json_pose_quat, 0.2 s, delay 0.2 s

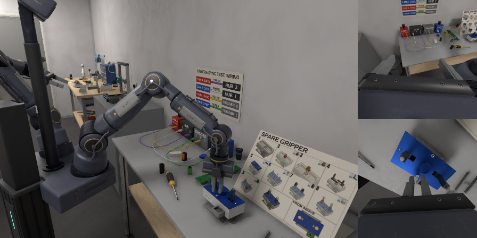R 259 -673 970, 0 1 -100, 26 -97 -1, 15. L 250 340 1284, 69 -58 -43, -66 -75 -5, 110. Base. Camera -452 -1004 1497, 77 56 -30, 59 -81 0
{"right": {"position": [0.259, -0.673, 0.970], "rotation": [0.003, -0.991, -0.130, -0.001], "gripper": 0.015}, "left": {"position": [0.250, 0.340, 1.284], "rotation": [0.165, 0.787, -0.312, 0.505], "gripper": 0.110}, "base": [0.000, 0.000, 0.000]}

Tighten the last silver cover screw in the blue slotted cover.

{"right": {"position": [0.258, -0.673, 0.970], "rotation": [0.004, -0.842, -0.540, 0.000]}}
